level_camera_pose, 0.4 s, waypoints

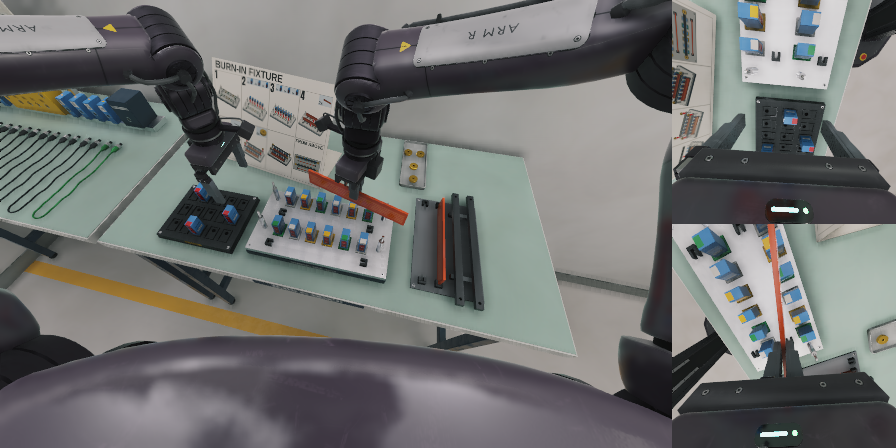R 46 425 361, 0 100 0, 52 0 86, 5. L -251 424 400, 1 100 0, -23 0 -97, 110. Base. Camera 602, 0 84 54, 100 0 0
R511606340500600500552500586005 L437606350501600500477500403110 B500500500

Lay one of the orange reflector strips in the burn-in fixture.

R497607343500600500528500596000
